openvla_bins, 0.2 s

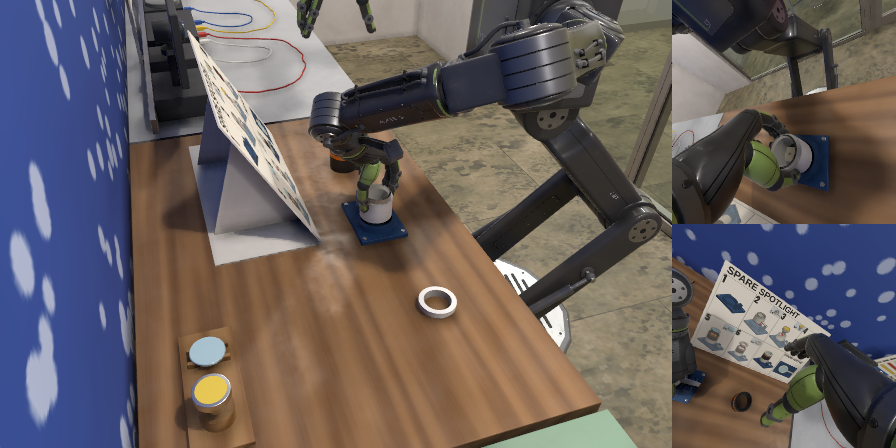R 4 -349 1002, 1 78 62, -99 10 -11, 96, tips 15 -12 123, 21 106 124, 4 106 125, -13 107 122, -28 104 102. L 73 -49 1017, 0 78 62, -63 48 -60, 52, tips 15 -13 125, 24 -80 126, 6 -80 125, -10 -43 56, -22 -42 51. Base. Camera 658, 0 -78 -62

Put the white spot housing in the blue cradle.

128 128 128 128 128 128 255 128 128 128 128 128 128 128 128 128 128 128 128 128 128 128 129 129 130 128 128 128 97 128 128 128 128 128 128 128 128 128 128 128 128 128 128 128 128 128 128
